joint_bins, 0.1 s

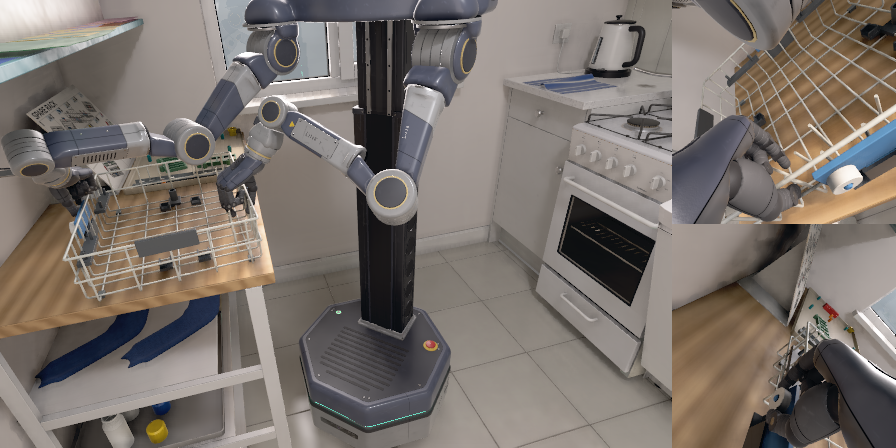R joints 18 62 -4 36 -42 -115 100, 515 -487 915, -15 -9 -98, -65 -74 17, 12, tips 16 27 124, 15 64 125, 7 45 62, -10 43 56, -22 42 51. L joints -10 43 -70 102 15 -88 48, 332 -163 897, 0 0 -100, -76 65 0, 10, tips 15 -29 124, 15 -64 125, 6 -43 75, -10 -40 66, -21 -39 59. Torso joints 582. Base. Camera 924 474 1328, -73 -47 -50, -51 86 -6

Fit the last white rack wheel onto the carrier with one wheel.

126 127 134 129 122 128 126 0 128 128 128 128 128 128 128 128 128 128 128 128 128 128 128 128 128 128 128 128 128 128 23 128 128 128 128 128 128 128 128 128 128 128 128 128 128 128 128 128 128 128
